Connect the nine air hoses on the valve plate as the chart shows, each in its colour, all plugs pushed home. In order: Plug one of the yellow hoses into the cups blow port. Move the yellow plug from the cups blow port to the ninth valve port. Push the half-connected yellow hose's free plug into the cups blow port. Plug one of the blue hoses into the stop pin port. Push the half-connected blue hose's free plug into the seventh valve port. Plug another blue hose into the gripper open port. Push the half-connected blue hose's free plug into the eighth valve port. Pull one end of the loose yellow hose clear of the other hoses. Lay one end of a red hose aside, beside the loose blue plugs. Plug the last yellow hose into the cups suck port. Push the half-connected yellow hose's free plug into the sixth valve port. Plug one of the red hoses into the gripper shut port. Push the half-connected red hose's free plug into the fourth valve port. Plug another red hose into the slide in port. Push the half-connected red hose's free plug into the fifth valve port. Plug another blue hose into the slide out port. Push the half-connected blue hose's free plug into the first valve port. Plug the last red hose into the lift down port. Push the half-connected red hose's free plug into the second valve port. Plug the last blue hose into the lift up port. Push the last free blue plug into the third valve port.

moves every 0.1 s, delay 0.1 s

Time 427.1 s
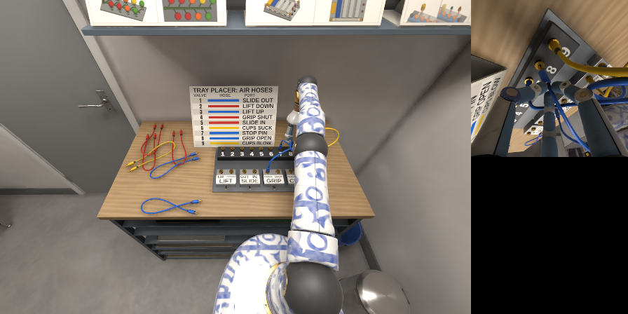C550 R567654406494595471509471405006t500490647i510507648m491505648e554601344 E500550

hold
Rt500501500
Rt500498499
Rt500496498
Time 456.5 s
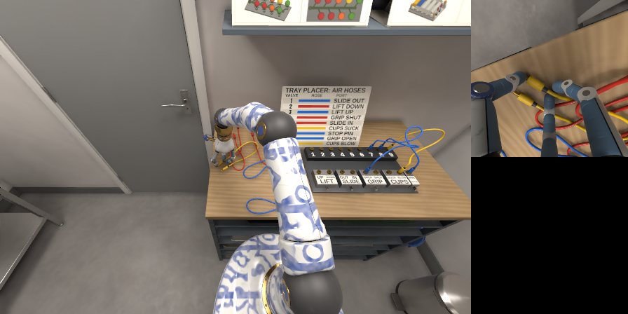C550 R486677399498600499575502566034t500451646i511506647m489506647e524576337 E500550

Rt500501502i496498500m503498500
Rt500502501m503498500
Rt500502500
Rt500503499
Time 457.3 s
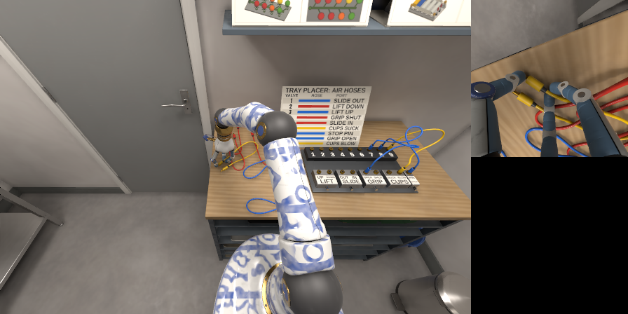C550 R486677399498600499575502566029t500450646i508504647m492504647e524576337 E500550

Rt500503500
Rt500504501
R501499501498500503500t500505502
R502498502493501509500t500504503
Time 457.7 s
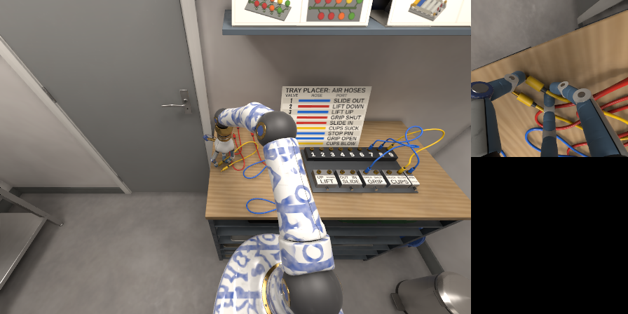C550 R486677399497600499575503566028t500452646i508504647m492505647e525576337 E500550

R502497502488501514500t500503503
R503497502486500516500t500500502
R503498502486500517500t500497500
R502500502487500517500t500494497
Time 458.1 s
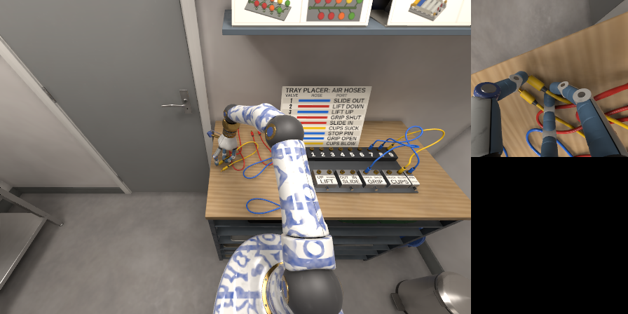C550 R486676399478596482573528563027t500454649i508504647m492505647e534586342 E500550

R502501502486500517500t500496497
R502501502486500517500
R503502503487501516500t500501499
R503502502488501514500t500502500
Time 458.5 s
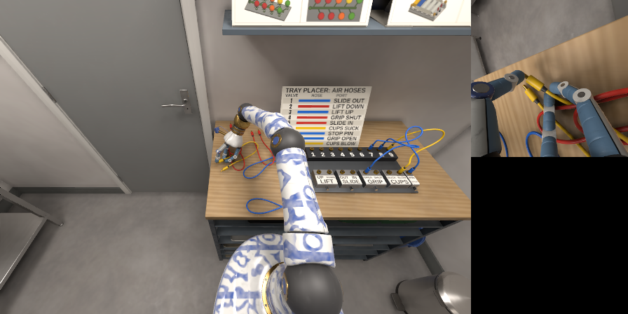C550 R487676400456583465562556554030t500449646i508504647m492504647e537604346 E500550

R501501501490500511500
R501501499494500507500e472555497
hold
hold
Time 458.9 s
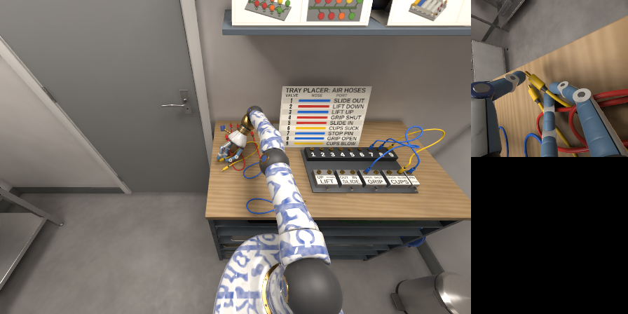C550 R488676400445571457554570547029t500451646i508504647m492504647e529624345 E500550

hold
hold
hold
hold
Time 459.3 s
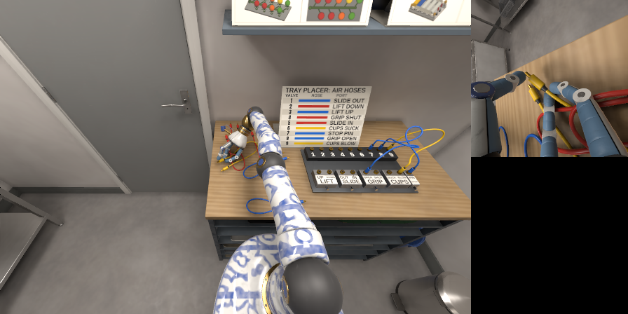C550 R487676400445571456554570547029t500451646i508504647m492504647e529624345 E500550

Rt500510500
Rt500504503
Rt500504503
Rt500504502
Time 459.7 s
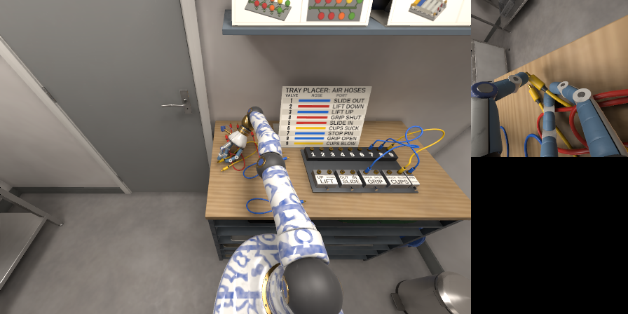C550 R487676400446571456554570547025t500457648i508504647m492504647e529624345 E500550

Rt500505502
Rt500506502
Rt500507501
Rt500509500
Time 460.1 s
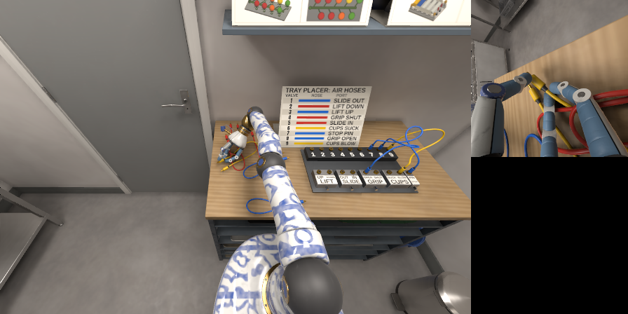C550 R487676400446571456554570547022t500462650i508504647m492504647e529624345 E500550

Rt500510499
Rt500510499
Rt500509499
Rt500508500
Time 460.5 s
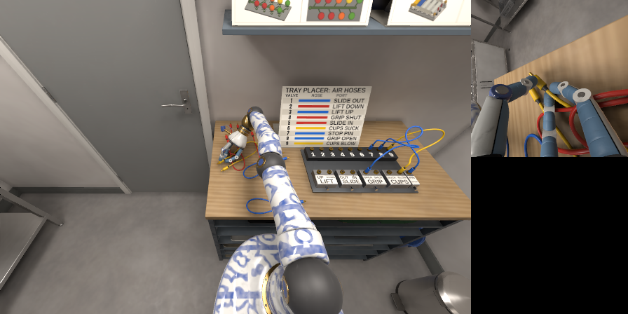C550 R487676400446571456554570547015t500473650i508505647m492505647e529624345 E500550

Rt500507500
Rt500508500
Rt500510498m502499498
Rm504497497
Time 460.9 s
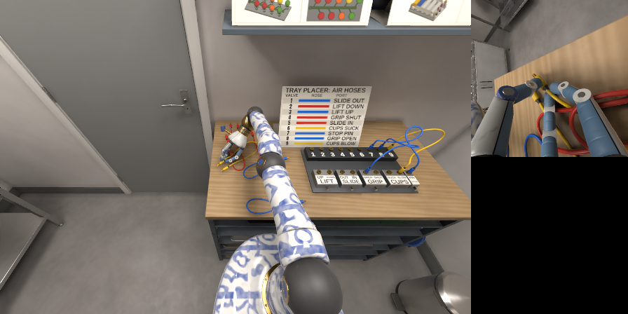C550 R487676400446571456554570547011t500480650i508505648m492505648e529624345 E500550

Rm505496496
Ri499498499m507494496
Rm507492495
Ri498497498
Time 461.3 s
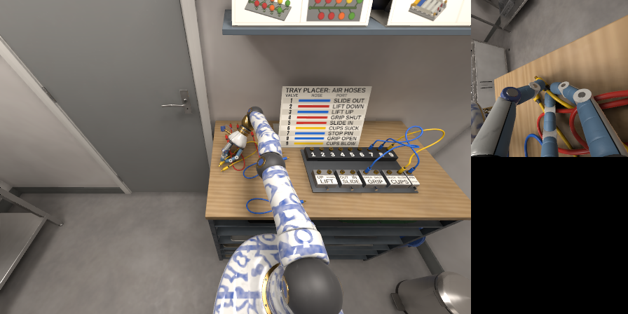C550 R487676400446571456554570547008t500484649i508505648m492506647e529624345 E500550

Ri497496497m506492495
R500499500
R498494501502500498500e516470504
R497490499505500495500e529443505
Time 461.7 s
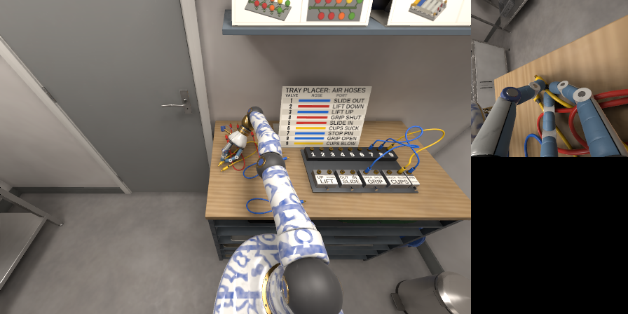C550 R487676400446572456554570547007t500483649i508503647m493503646e531620346 E500550

R499487496506500493500e525443500
R499486496507500492500e515455498
R498484497508500491500e507457495
R497478497510500488500
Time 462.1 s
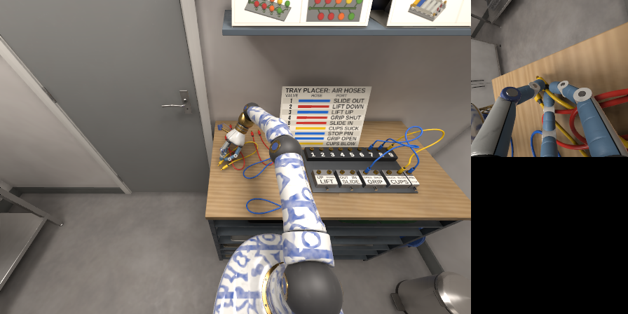C550 R486672399454580463561559553007t500483650i509503647m493504646e538599345 E500550

R496472495513500485500
R494471495514500483500
R494475496512500486500
R496486498507500492500
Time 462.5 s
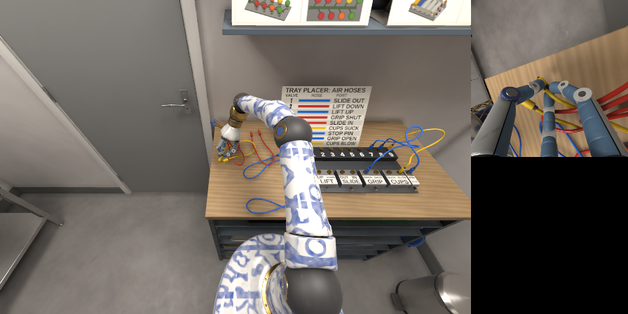C550 R485661398472594478571535561007t500482650i509503647m493504646e534577339 E500550

hold
hold
hold
hold
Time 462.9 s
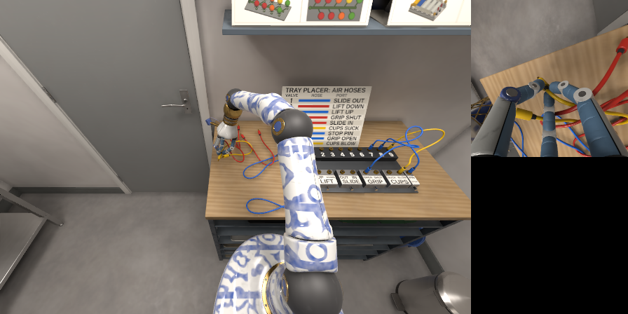C550 R484659397476595482572530562007t500482650i509504647m493504646e534576337 E500550

hold
hold
R500499500
hold
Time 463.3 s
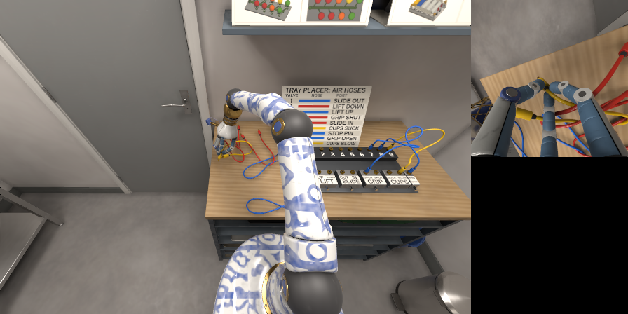C550 R484659397476595482572530562007t500482650i509504647m493503646e534576338 E500550

hold
hold
Ri498500500m501501500
R500497498500500499500i496501500m501501501
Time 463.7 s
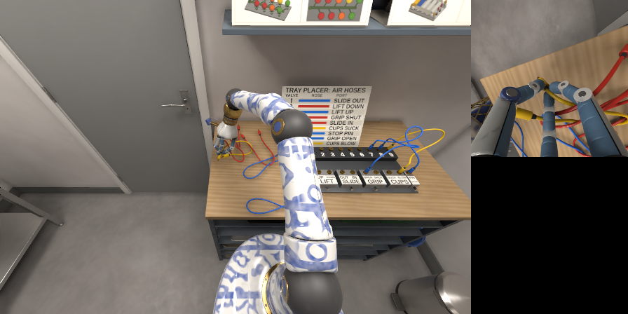C550 R484659397476595482572530562007t500482650i509504647m493503646e534576338 E500550

R501488493502499497500i495500500m501501501
R501478488504499496500m503499500
R502473486505499495500i497497498m504496498
R503473485504499495500i499497498m505493496
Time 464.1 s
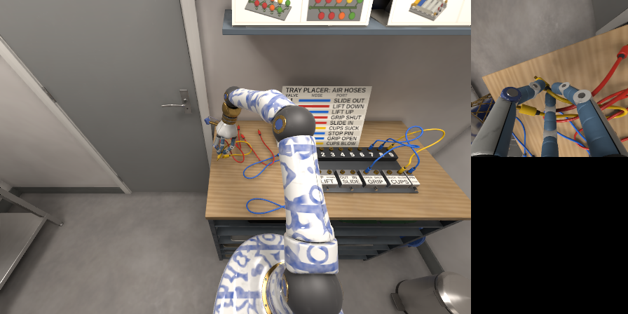C550 R485653394480597485573524564010t500484649i508508649m492507649e533567332 E500550

R503474486504498495500
R503475486504498495500
R502475485503498495500
R502476484503498495500
